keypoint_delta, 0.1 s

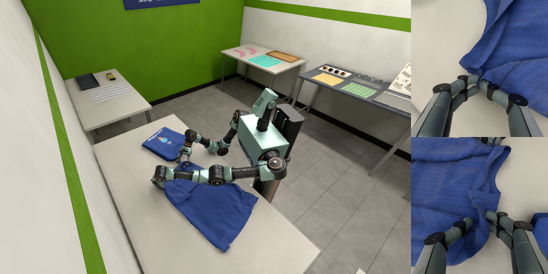R -176 1069 893, -29 82 -49, -87 -1 49, 23, tips 0 -21 146, 12 19 147, -12 19 147. L -323 1068 726, -29 91 30, 76 41 -50, 0, tips 0 8 143, 12 -9 145, -12 -9 145. Base. Camera 1895, 0 67 75, 100 0 0

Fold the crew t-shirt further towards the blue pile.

R498500499496500502504500498t500500500i500500500m500500500 L498502500497499502504503498t500500501i500501500m500500501
